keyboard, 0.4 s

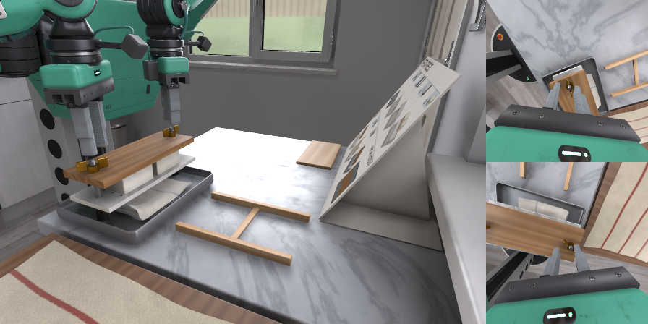R -231 161 443, 1 100 0, 1 0 -100, 28. L -150 163 625, 0 100 0, 53 0 -85, 28. Base. Camera 1089, 0 39 92, 100 -1 0

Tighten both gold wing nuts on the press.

R> a4 f1 s5 x1 L> f1 s7 B 0 0 0.1
